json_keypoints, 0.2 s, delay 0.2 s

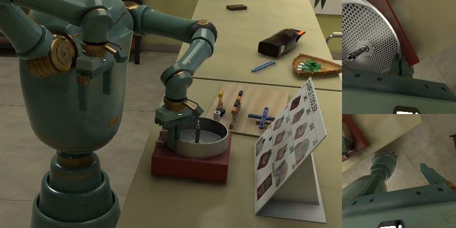R 280 -338 310, 0 0 -100, 0 -100 0, 110. L 410 -102 97, 0 0 -100, -51 -86 0, 4. Base. Camera 958 -1521 897, -33 84 -42, 92 39 5
{"right": {"points": [280.0, -337.9, 429.6, 279.7, -272.8, 309.7, 279.9, -402.8, 309.5]}, "left": {"points": [409.6, -102.1, 217.0, 403.7, -112.3, 97.0, 415.9, -91.5, 97.0]}, "base": [0.0, 0.0, 0.000]}

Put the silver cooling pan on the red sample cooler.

{"right": {"points": [279.6, -337.7, 429.7, 279.4, -272.6, 309.8, 279.5, -402.6, 309.7]}, "left": {"points": [409.6, -101.5, 216.5, 399.0, -119.4, 96.5, 420.4, -83.1, 96.6]}, "base": [0.0, -0.1, 0.000]}
